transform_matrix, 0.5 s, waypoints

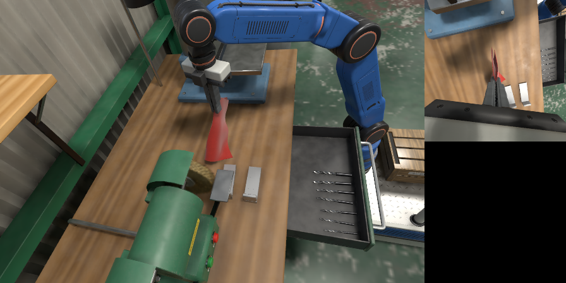R 836 284 371, 0 0 -100, -94 35 0, 3. Camera 614 802 895, 30 -57 -77, -95 -23 -20
matrix: -0.350 -0.937 -0.002 0.836 -0.937 0.350 0.001 0.284 0.000 0.003 -1.000 0.371; gripper: 0.003

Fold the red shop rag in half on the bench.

matrix: -0.286 -0.958 0.005 0.899 -0.958 0.286 0.001 0.248 -0.002 -0.005 -1.000 0.309; gripper: 0.000
